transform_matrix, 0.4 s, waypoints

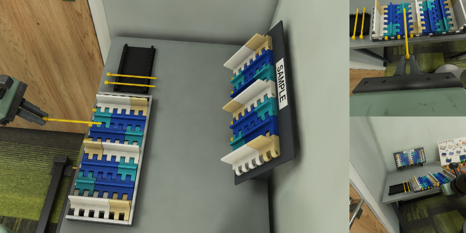R 165 469 911, 64 1 -76, 1 -100 0, 10. Base. Camera 568 16 1695, -5 53 -84, 99 10 0
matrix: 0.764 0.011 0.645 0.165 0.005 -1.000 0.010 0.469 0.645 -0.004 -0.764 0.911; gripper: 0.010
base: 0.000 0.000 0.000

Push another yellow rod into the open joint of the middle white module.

matrix: 0.766 0.006 0.643 0.114 0.006 -1.000 0.002 0.405 0.643 0.002 -0.766 0.883; gripper: 0.000
